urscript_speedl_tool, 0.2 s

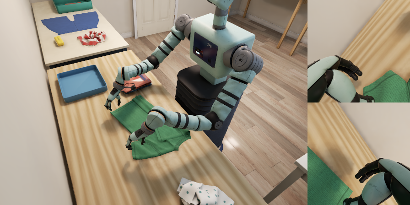R -216 789 783, -1 100 -1, -72 -2 -69, 45, tips 13 11 105, 17 68 106, 4 68 105. L -73 787 524, -2 100 -1, 93 2 37, 46, tips 13 -10 104, 18 -68 105, 4 -68 105. Base. Camera 851, 1 69 72, 100 -1 0

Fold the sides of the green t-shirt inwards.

speedl(in_tool([-0.003, 0.048, 0.055, 0.08, -0.02, 0.00]), a=5) # right
rq_move(112) # right
set_thumb([0.000, 0.000, 0.000]) # right
set_index([0.000, 0.000, 0.000]) # right
set_middle([0.000, 0.000, 0.000]) # right
speedl(in_tool([-0.030, -0.048, 0.056, -0.11, -0.03, 0.13]), a=5) # left
rq_move(111) # left
set_thumb([0.000, 0.000, 0.000]) # left
set_index([0.000, 0.000, 0.000]) # left
set_middle([0.000, 0.000, 0.000]) # left
set_base([0.000, 0.000, 0.00])
